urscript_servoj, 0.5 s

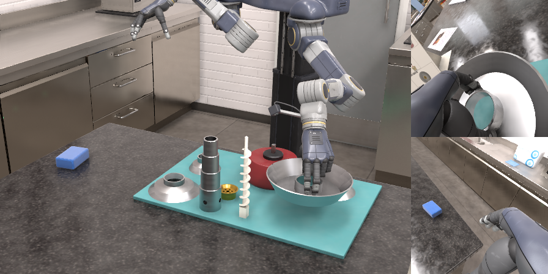R joints -58 91 48 114 -74 -99 -5, 473 -153 335, 24 34 -91, 82 -57 0, 96, tips 15 -12 123, 21 106 124, 4 106 125, -13 107 122, -28 104 102. L joints 67 68 -54 56 34 -70 28, 530 652 104, 0 1 -100, -63 -77 -1, 62, tips 15 -8 124, 24 -85 125, 6 -86 126, -10 -42 56, -22 -42 51. Torso joints 630. Base. Camera 1536 1494 776, -57 -72 -39, -78 62 0
servoj([-1.0052, 1.5811, 0.8340, 1.9876, -1.2991, -1.7255, -0.0944]) # right
rq_move(0) # right
set_thumb([0.015, -0.012, 0.123]) # right
set_index([0.021, 0.106, 0.124]) # right
set_middle([0.004, 0.106, 0.125]) # right
set_ring([-0.013, 0.107, 0.122]) # right
set_little([-0.028, 0.104, 0.102]) # right
servoj([1.1727, 1.1939, -0.9495, 0.9726, 0.5898, -1.2282, 0.4938]) # left
rq_move(90) # left
set_thumb([0.015, -0.008, 0.124]) # left
set_index([0.024, -0.085, 0.125]) # left
set_middle([0.006, -0.086, 0.126]) # left
set_ring([-0.010, -0.042, 0.056]) # left
set_little([-0.022, -0.042, 0.051]) # left
set_torso([0.630])
set_base([0.000, 0.000, 0.0000])

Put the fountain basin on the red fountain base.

servoj([1.2557, 1.1584, -0.9771, 1.4626, 0.5695, -1.5802, 0.7086]) # left
rq_move(130) # left
set_thumb([0.016, -0.038, 0.119]) # left
set_index([0.023, -0.070, 0.125]) # left
set_middle([0.006, -0.070, 0.123]) # left
set_ring([-0.011, -0.044, 0.056]) # left
set_little([-0.021, -0.041, 0.051]) # left
